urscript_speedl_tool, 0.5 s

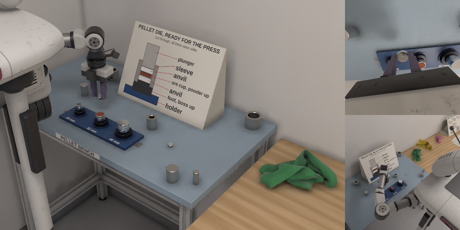R -265 903 1555, -1 100 1, 86 2 -52, 30. Base. Camera 992, 0 54 84, 100 0 0

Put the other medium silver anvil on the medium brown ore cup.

speedl(in_tool([-0.108, 0.089, 0.019, 0.00, 0.01, 0.20]), a=5)
rq_move(204)
set_base([0.000, 0.000, 0.000])
